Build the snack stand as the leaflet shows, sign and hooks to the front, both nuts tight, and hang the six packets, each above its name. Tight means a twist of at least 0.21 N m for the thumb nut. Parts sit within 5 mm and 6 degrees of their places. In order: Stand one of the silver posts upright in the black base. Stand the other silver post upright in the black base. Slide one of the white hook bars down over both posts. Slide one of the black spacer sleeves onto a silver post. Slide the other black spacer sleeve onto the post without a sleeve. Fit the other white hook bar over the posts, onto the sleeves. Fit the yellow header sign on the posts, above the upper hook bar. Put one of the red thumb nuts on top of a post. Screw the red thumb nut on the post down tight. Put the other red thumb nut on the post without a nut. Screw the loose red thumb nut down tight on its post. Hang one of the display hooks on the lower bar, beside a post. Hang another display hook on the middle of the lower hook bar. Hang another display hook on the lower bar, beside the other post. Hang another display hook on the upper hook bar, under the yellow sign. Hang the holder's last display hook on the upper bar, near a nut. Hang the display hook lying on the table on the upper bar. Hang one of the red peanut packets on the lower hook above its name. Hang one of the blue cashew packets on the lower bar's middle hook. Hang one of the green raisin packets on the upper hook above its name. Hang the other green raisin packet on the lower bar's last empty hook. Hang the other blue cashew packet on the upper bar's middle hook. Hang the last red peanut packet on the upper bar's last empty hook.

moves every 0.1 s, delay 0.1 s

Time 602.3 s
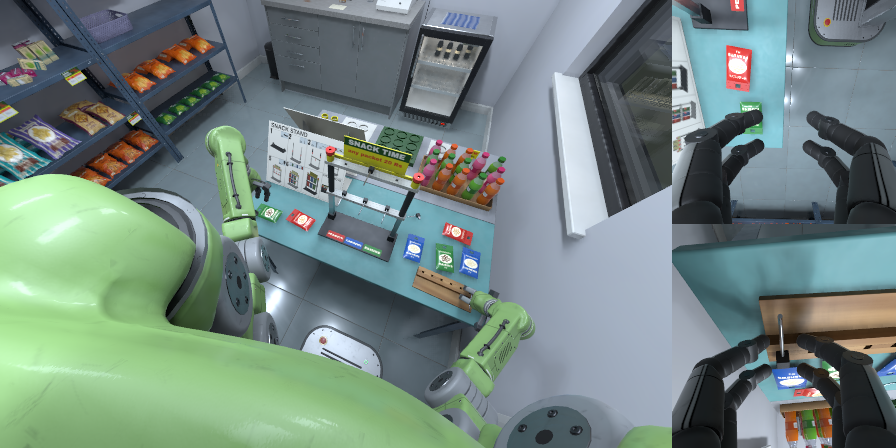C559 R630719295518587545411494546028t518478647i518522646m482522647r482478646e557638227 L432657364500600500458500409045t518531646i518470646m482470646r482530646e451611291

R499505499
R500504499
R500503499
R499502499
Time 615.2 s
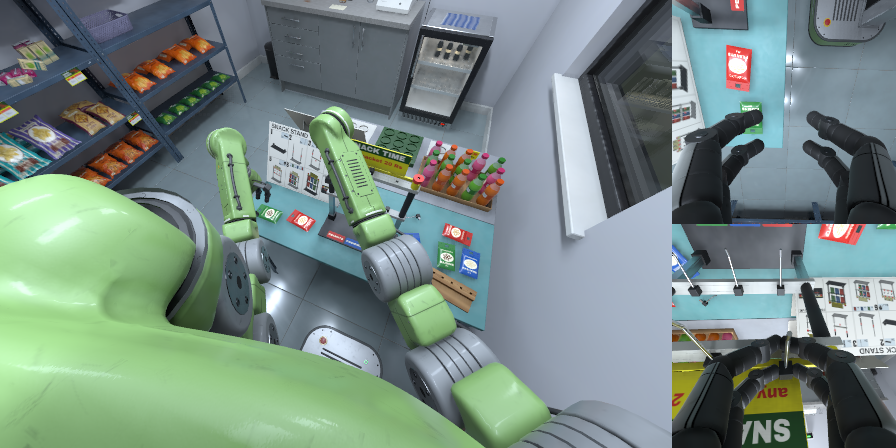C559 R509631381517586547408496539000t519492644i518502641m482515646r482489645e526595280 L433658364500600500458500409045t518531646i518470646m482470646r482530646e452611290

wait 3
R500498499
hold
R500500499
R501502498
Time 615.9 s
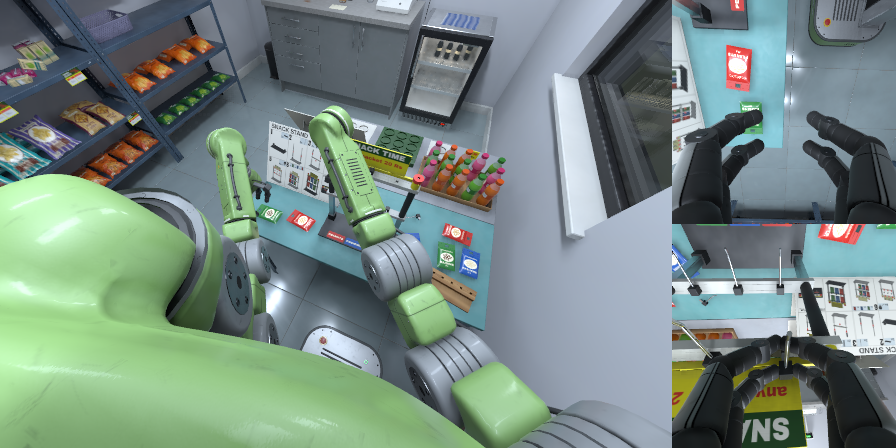C559 R509631382517587547408496539000t519492644i518502641m482515646r482489645e525594281 L433658364500600500458500409045t518531646i518470646m482470646r482530646e452611290

R501502498
R501502498
R501502498
R501502498
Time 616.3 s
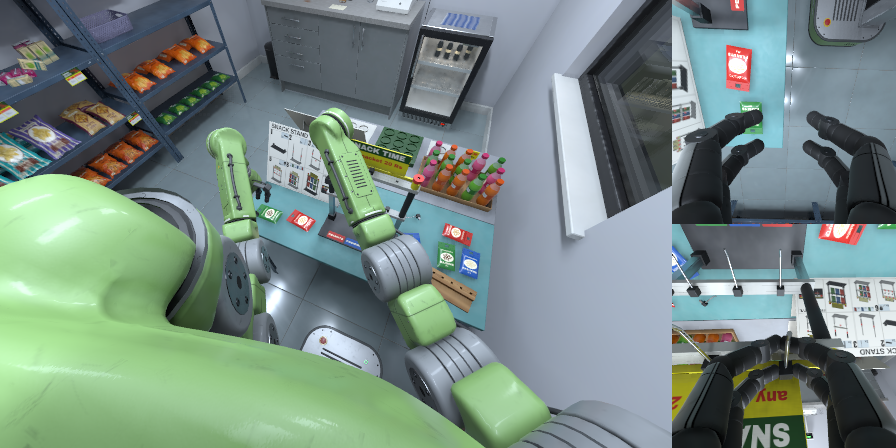C559 R509633381517587547408496539000t519492644i518502641m482515646r482489645e525595280 L433658364500600500458500409045t518531646i518470646m482470646r482530646e452611290

R501502499
R501502499
R501502499
R500502498
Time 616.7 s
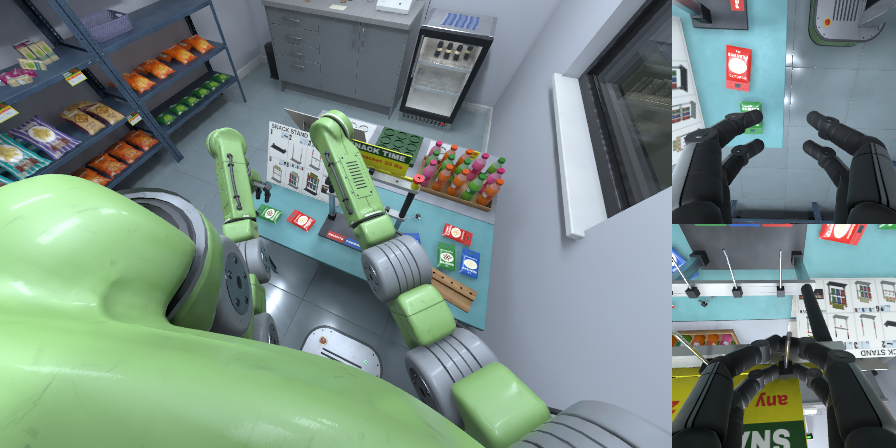C559 R510634382517587547408496539000t519492644i518502641m482515646r482489645e526595280 L433658364500600500458500409045t518531646i518470646m482470646r482530646e452611290

R500502498
R500502498
R501502498
R501502498
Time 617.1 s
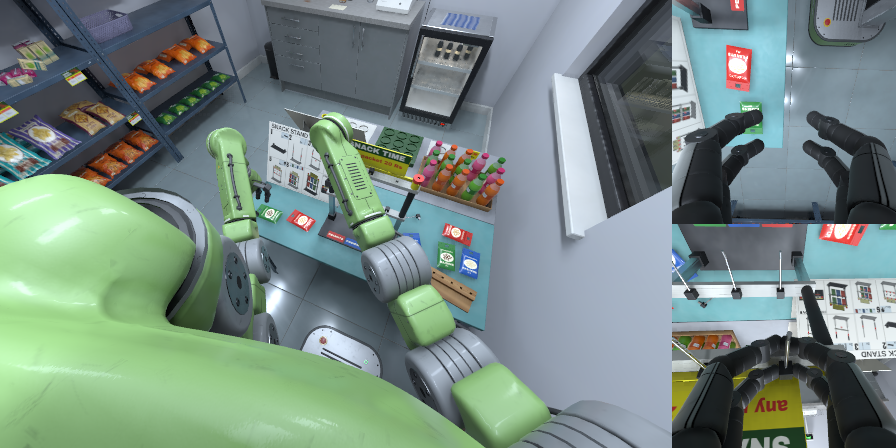C559 R509635382517587547408496539000t519492644i518502641m482515646r482489645e526596280 L433658364500600500458500409045t518531646i518470646m482470646r482530646e452611290

R501502498
R500503498
R500504498
R500505498
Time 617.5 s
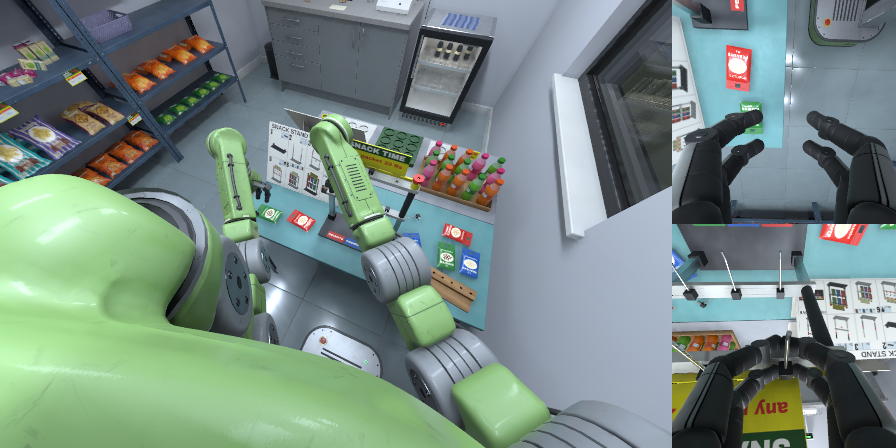C559 R509636382517586548408496539000t519492644i518502641m482514646r482489645e526596280 L433658364500600500458500409045t518531646i518470646m482470646r482530646e452611290

R501499499500500500500m500476488
R501499499
hold
hold
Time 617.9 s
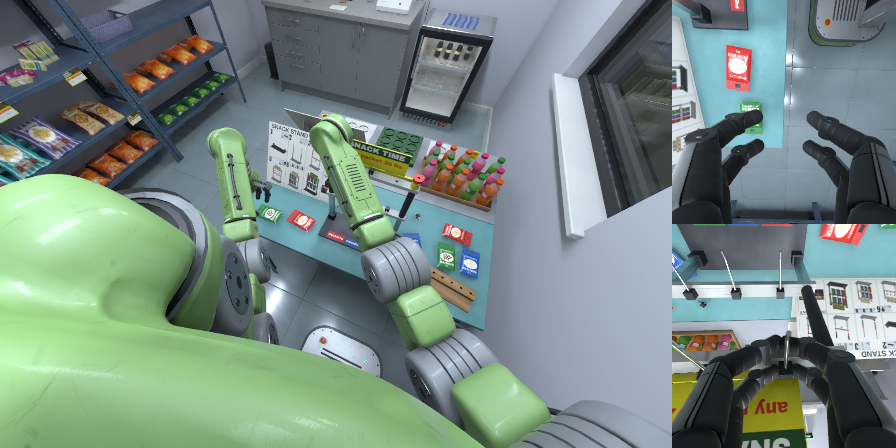C559 R509635382517586548408496539000t519492644i518502641m482514646r482488645e526596280 L433658364500600500458500409045t518531646i518470646m482470646r482530646e452611290

hold
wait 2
R500500498499500500500t500508495i500492496m500479490r500518492
Rt500499499i500503501m500490496r500507497
Rt500490502i500515505m500503500r500494501
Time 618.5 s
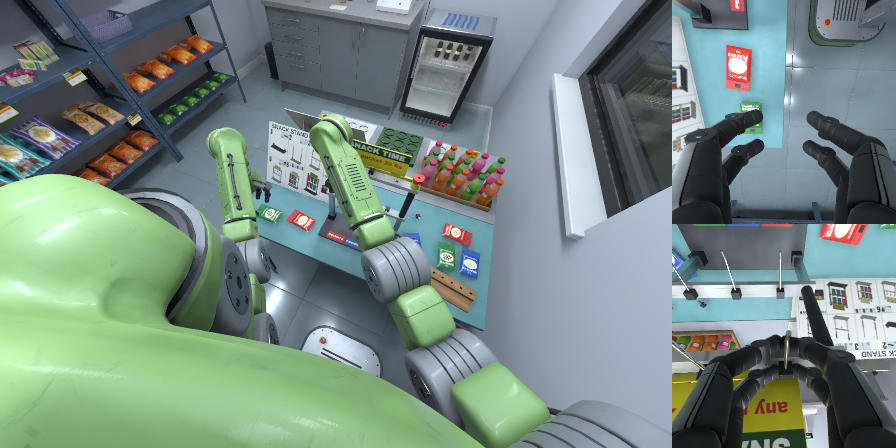C559 R509635382517586547408496540000t519492644i518502641m482514646r482488645e525596280 L433658364500600500458500409045t518531646i518470646m482470646r482530646e452611290

Rt500488502i500518505m500506500r500491501
Rt500490502m500507501r500490502
Rr500491502
Rm500502500
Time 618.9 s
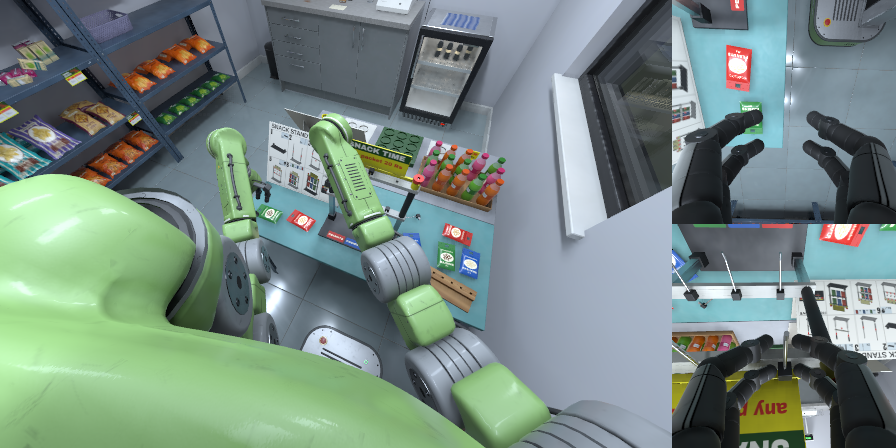C559 R509635382517587547408496540021t519481646i518518646m482519646r482483645e525596280 L433658364500600500458500409045t518531646i518470646m482470646r482530646e452611290

Rr500494502
Rr500494502
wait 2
R501496498
R501492497r500495502
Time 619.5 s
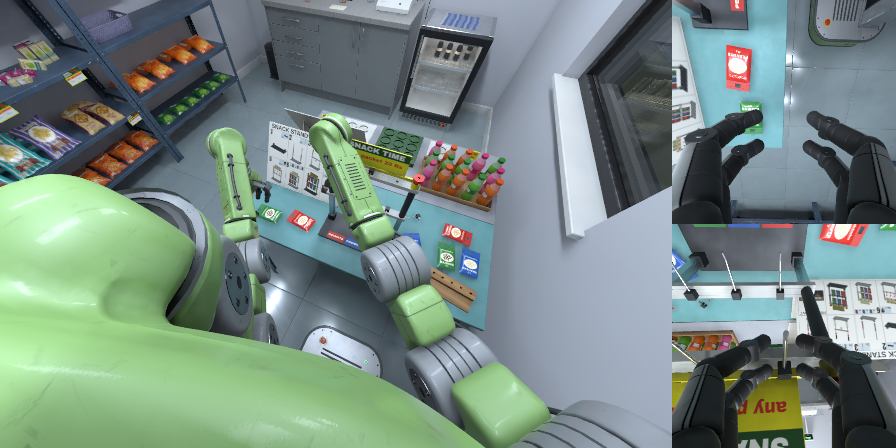C559 R509635382517587547408497539025t519479646i518520646m482521646r482479646e525596280 L433658364500600500458500409045t518531646i518470646m482470646r482530646e452611290

R499487494r500498501
R497484490r500503499
R496484488r500504499
R495485487
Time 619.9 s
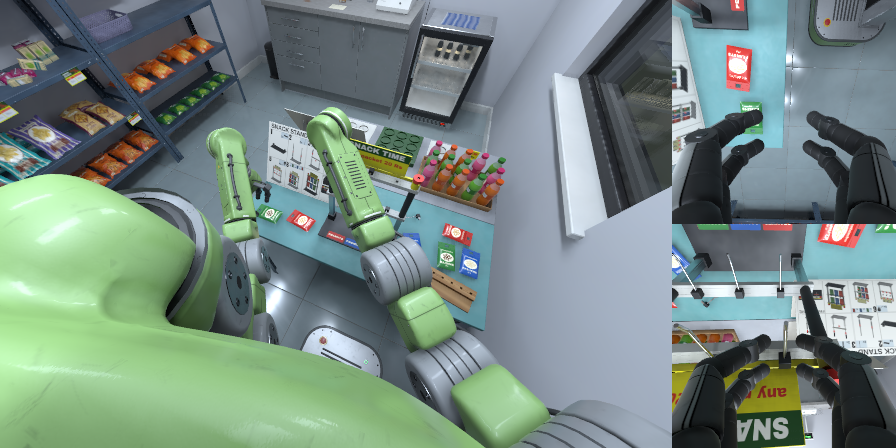C559 R508630379517587547408496539025t519479646i518520646m482521646r482476647e525595279 L433658364500600500458500409045t518531646i518470646m482470646r482530646e452611290

R495487487
R497489489
R498491491
R499494493
